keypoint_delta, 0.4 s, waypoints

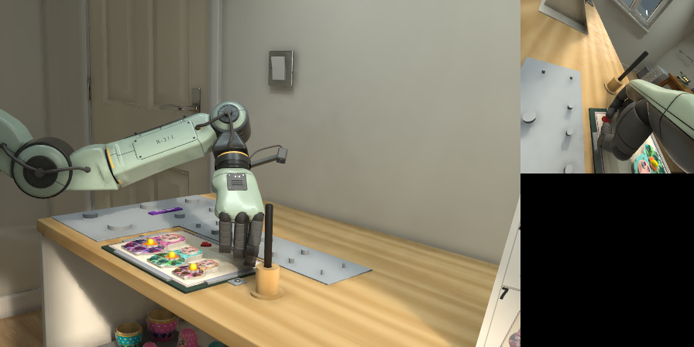R -16 331 951, 1 100 0, 13 0 -99, 4, tips 22 38 128, 24 70 131, 8 52 84, -13 49 75. Camera 1140, 0 18 98, 100 -3 0

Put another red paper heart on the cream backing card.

R500502500499500504500500495t500497500i500503500m500500500r500500500
